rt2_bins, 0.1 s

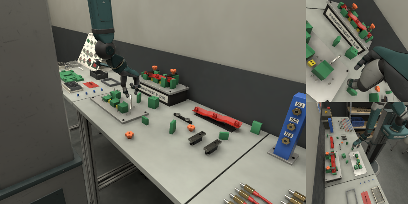R 51 -451 111, -9 -2 -100, 7 -100 1, 18, tips 15 24 124, 16 69 125, 6 43 74. Base. Camera -633 4 445, 69 -59 -42, -64 -77 3

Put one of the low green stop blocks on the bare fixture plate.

0 113 125 123 129 132 126 214 128 129 128 128 127 128 128 128 128 128 128 128
